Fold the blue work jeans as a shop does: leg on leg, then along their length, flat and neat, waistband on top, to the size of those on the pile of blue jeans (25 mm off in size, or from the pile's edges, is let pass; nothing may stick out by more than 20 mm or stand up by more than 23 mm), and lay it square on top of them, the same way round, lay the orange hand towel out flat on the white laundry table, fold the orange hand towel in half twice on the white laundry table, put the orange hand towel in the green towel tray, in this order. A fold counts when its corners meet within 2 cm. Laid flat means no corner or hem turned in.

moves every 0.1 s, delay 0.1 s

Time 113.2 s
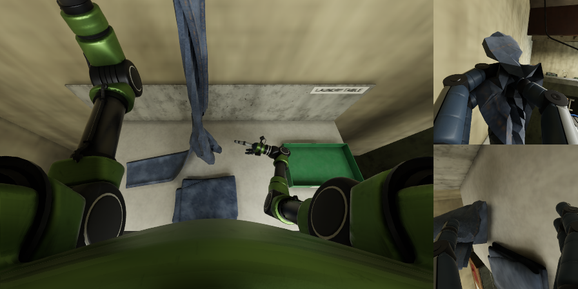C563 R539707352427558536559580491126t500425646i512574647m488574647e558651260 L480466352589465530532500405000t500508642i512490645m488492644e426570339 E500563

hold
hold
hold
hold
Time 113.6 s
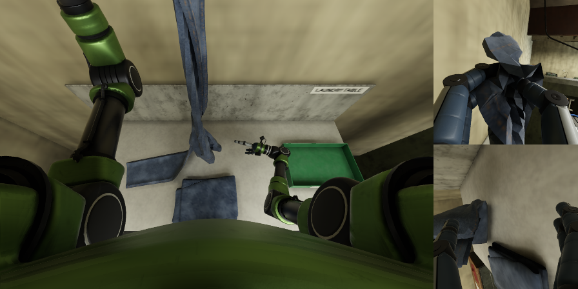C563 R539707352427558536559580491126t500425646i512574647m488574647e558651260 L480466352589465530532500405000t500508642i512490645m488492644e426570339 E500563

hold
hold
hold
hold
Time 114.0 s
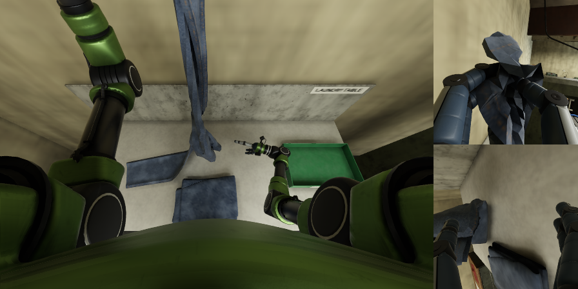C563 R539707352427558536559580491126t500425646i512574647m488574647e558651260 L480466352589465530532500405000t500508642i512490645m488492644e426570339 E500563

hold
hold
hold
hold
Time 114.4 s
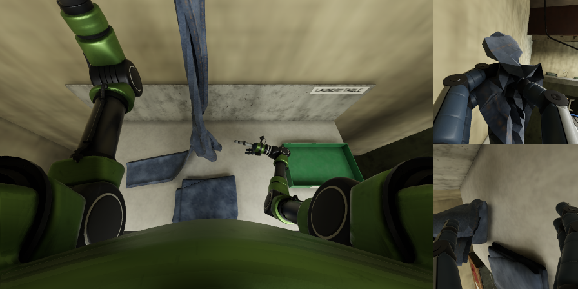C563 R539707352427558536559580491126t500425646i512574647m488574647e558651260 L480466352589465530532500405000t500508642i512490645m488492644e426570339 E500563

hold
hold
hold
hold
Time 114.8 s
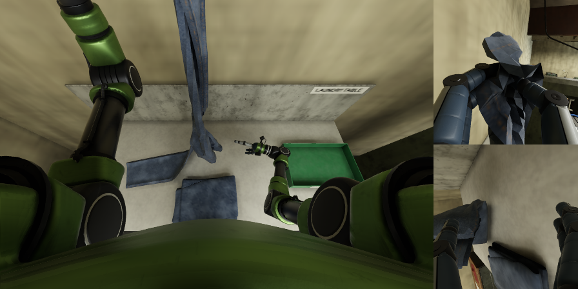C563 R539707352427558536559580491126t500425646i512574647m488574647e558651260 L480466352589465530532500405000t500508642i512490645m488492644e426570339 E500563

hold
hold
hold
hold
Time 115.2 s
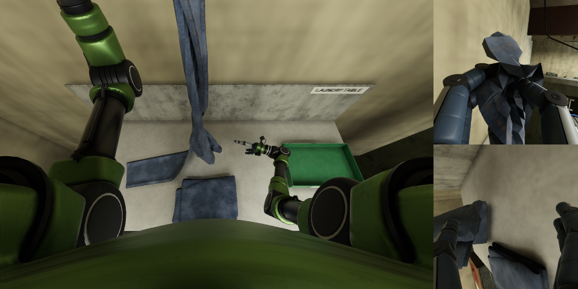C563 R539707352427558536559580491126t500425646i512574647m488574647e558651260 L480466352589465530532500405000t500508642i512490645m488492644e426570339 E500563

hold
hold
hold
hold
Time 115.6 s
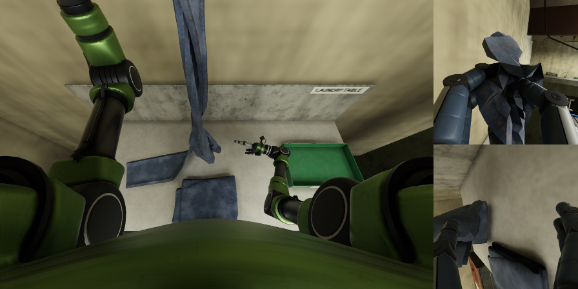C563 R539707352427558536559580491126t500425646i512574647m488574647e558651260 L480466352589465530532500405000t500508642i512490645m488492644e426570339 E500563

hold
hold
hold
hold
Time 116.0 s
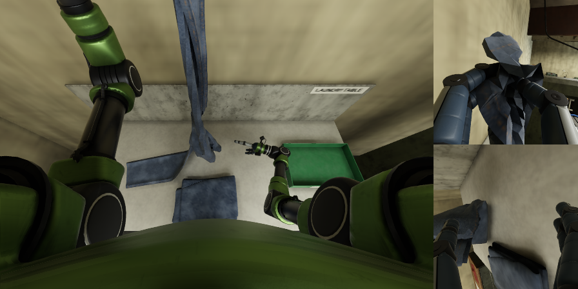C563 R539707352427558536559580491126t500425646i512574647m488574647e558651260 L480466352589465530532500405000t500508642i512490645m488492644e426570339 E500563

hold
hold
hold
hold
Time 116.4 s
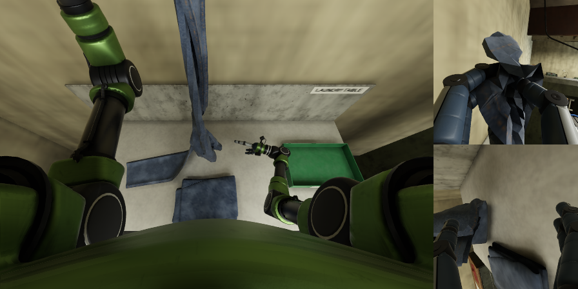C563 R539707352427558536559580491126t500425646i512574647m488574647e558651260 L480466352589465530532500405000t500508642i512490645m488492644e426570339 E500563

hold
L501498498
L501495498
L501492497501499499500
L501487497501499498500
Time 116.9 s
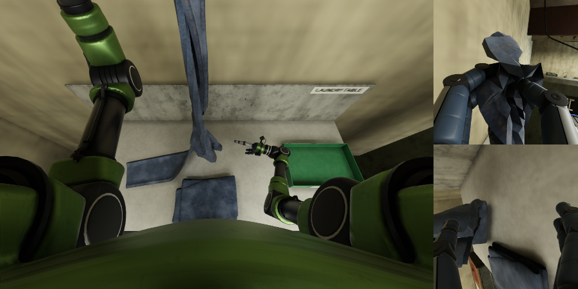C563 R539707352427558536559580491126t500425646i512574647m488574647e558651260 L480466352589465530532500405000t500508642i512490645m488492644e426569339 E500563

L501483496501499497500
L501478495501499496500
L500474494502499496500
L500471493502499495500
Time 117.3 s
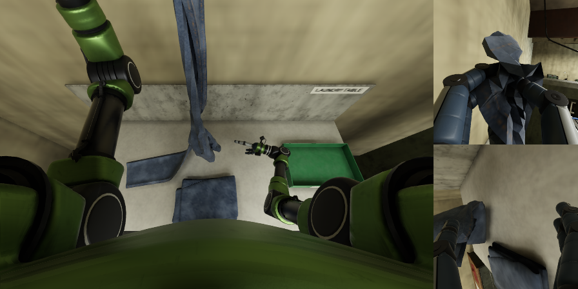C563 R539707352427558536559580491126t500425646i512574647m488574647e558651260 L480461351588463531533500406000t500508642i512490645m488492644e426566339 E500563

L500470493502498495500
L500469493502498495500
L501469493502498495500
L501469493502499495500
